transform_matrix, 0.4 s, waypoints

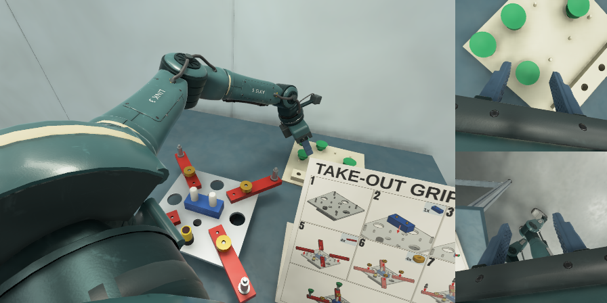R 310 -421 167, 0 0 -100, -68 -73 0, 60. L 647 340 68, 42 -27 -87, -54 -84 1, 56. Base. Head 50 40. Camera 84 65 523, 49 59 -64, 76 -64 0
right matrix: 0.734 -0.679 0.003 0.310 -0.679 -0.734 -0.003 -0.421 0.004 0.000 -1.000 0.167; gripper: 0.060
left matrix: 0.733 -0.539 0.415 0.647 -0.466 -0.842 -0.271 0.340 0.496 0.005 -0.868 0.068; gripper: 0.056
base: 0.000 0.000 0.000
head: 0.871 0.699

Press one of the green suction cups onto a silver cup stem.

right matrix: 0.734 -0.679 0.003 0.309 -0.679 -0.734 -0.003 -0.421 0.004 0.000 -1.000 0.167
left matrix: 0.746 -0.509 0.430 0.654 -0.442 -0.861 -0.251 0.337 0.498 -0.003 -0.867 0.066
